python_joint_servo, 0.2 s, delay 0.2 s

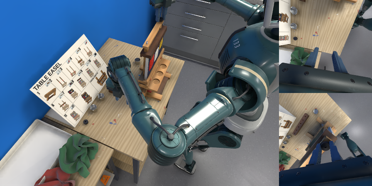R joints 96 7 -65 71 88 -116 88, 488 -12 399, 0 0 -100, -39 -92 0, 24. L joints 120 78 -117 110 96 -89 -45, 395 394 259, 0 0 -100, -97 -25 0, 40. Torso joints 419. Base. Camera 89 699 921, 34 -46 -82, -80 -60 1
right.servo_j([1.674, 0.122, -1.131, 1.247, 1.529, -2.028, 1.543])
right.gripper.move(0.024)
left.servo_j([2.089, 1.361, -2.048, 1.916, 1.678, -1.562, -0.789])
left.gripper.move(0.040)
torso.move(0.419)
base.move(0.000, 0.000, 0.000)

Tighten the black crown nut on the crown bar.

right.servo_j([1.674, 0.119, -1.135, 1.244, 1.524, -2.030, 2.192])
right.gripper.move(0.018)
left.servo_j([2.088, 1.360, -2.048, 1.915, 1.678, -1.562, -0.789])
